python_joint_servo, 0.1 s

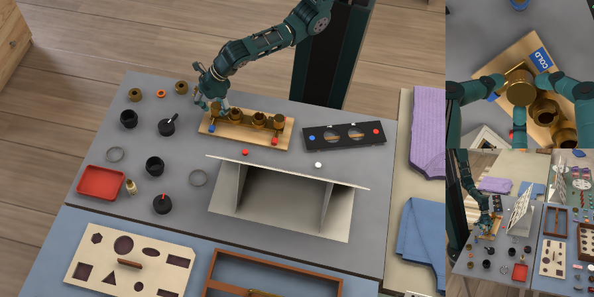R joints 33 3 93 -17 -58 -154, 383 -233 74, 0 -1 -100, -57 82 -1, 43, tips 0 -30 152, 26 15 152, -26 15 152. Torso joints 839. Base. Camera 1197 227 1321, -46 -25 -85, -43 90 -3
arm.servo_j([0.582, 0.047, 1.618, -0.288, -1.018, -2.695])
arm.gripper.move(0.043)
arm.move_thumb(0.000, -0.030, 0.152)
arm.move_index(0.026, 0.015, 0.152)
arm.move_middle(-0.026, 0.015, 0.152)
torso.move(0.839)
base.move(0.000, 0.000, 0.000)

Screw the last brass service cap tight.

arm.servo_j([0.583, 0.045, 1.621, -0.287, -1.018, -2.696])
arm.gripper.move(0.041)
arm.move_thumb(0.000, -0.028, 0.152)
arm.move_index(0.025, 0.014, 0.152)
arm.move_middle(-0.024, 0.014, 0.152)
